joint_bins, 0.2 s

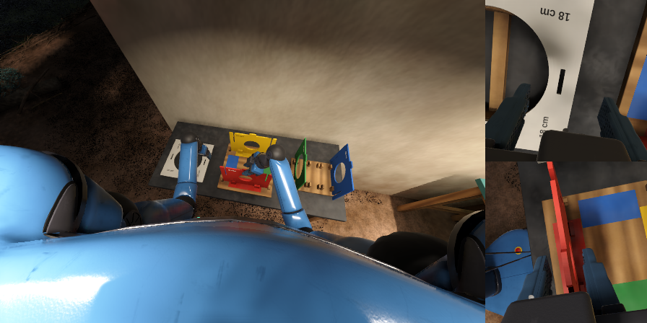R joints -23 2 107 27 -94 -59, 420 34 994, 3 50 -87, 100 -5 1, 36. L joints 13 9 84 2 -83 -15, 521 304 888, 17 -1 -99, -5 -100 0, 76. Torso joints 819. Base. Camera 93 9 1725, 45 6 -89, 13 -99 0

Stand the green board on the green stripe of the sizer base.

134 123 147 126 122 147 98 128 128 128 128 128 128 206 128 128 128 128
